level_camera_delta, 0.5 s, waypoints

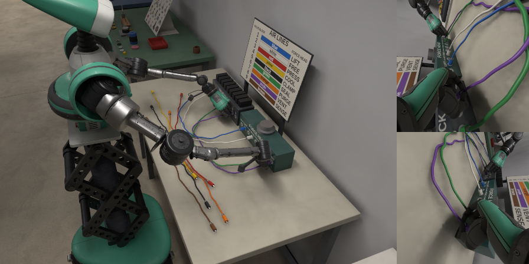R 275 948 999, 48 87 13, -37 7 93, 0, tips 18 37 106, 20 55 108, 6 45 64, -10 42 57, -22 42 52. L 141 947 1371, 48 86 21, -41 1 91, 0, tips 17 -35 106, 19 -54 109, 7 -45 65, -10 -42 57, -22 -41 52. Base. Camera 982, 0 61 79, 100 0 0

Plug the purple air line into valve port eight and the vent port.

R507498502500501500500t501509496i501493496m500500499r500501499l501500499 L506498504500500500501t501490496i501508495m500500498r500500499l500500499 B500500500
